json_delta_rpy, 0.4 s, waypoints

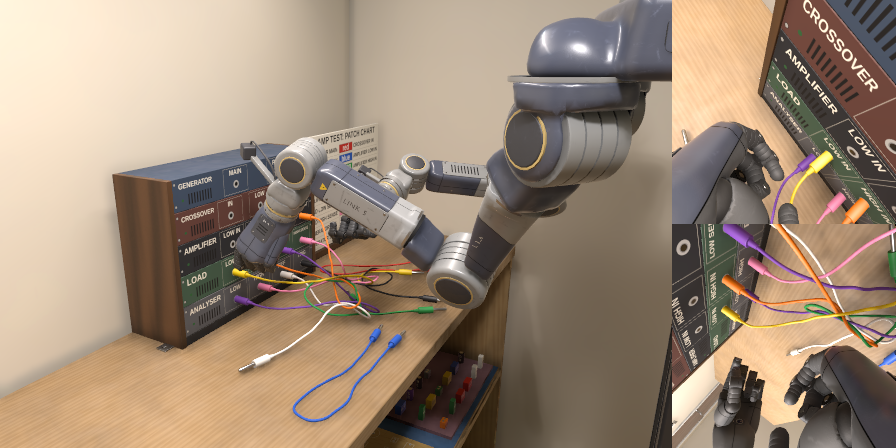R 513 -17 1030, 17 95 27, 17 24 -96, 12, tips 17 28 107, 17 66 108, 7 44 74, -10 41 66, -21 39 59. L 598 99 972, 38 -66 -64, -34 -75 57, 12, tips 17 -28 106, 18 -66 108, 6 -43 75, -10 -40 66, -21 -39 60. Base. Camera -5 840 1311, 49 -82 -28, -86 -51 -1

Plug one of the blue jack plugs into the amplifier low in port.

{"right": {"position": {"x": -0.3, "y": 0.0, "z": -0.2}, "thumb": {"thumb_x": 0.0, "thumb_y": -0.4, "thumb_z": -0.5}, "index": {"index_x": -0.1, "index_y": -0.1, "index_z": -0.1}, "middle": {"middle_x": 0.0, "middle_y": -0.1, "middle_z": -0.5}, "ring": {"ring_x": 0.0, "ring_y": 0.1, "ring_z": 0.0}, "little": {"little_x": 0.3, "little_y": -0.1, "little_z": 0.0}}, "left": {"position": {"x": -81.4, "y": -10.3, "z": -35.1}, "rotation": {"roll": 12.2, "pitch": -6.1, "yaw": -24.2}, "thumb": {"thumb_x": -0.6, "thumb_y": 0.6, "thumb_z": -0.1}, "index": {"index_x": -0.1, "index_y": -0.1, "index_z": 0.1}, "middle": {"middle_x": 0.0, "middle_y": 0.0, "middle_z": 0.1}, "ring": {"ring_x": 0.0, "ring_y": 0.1, "ring_z": 0.0}, "little": {"little_x": 0.2, "little_y": 0.0, "little_z": 0.1}}}
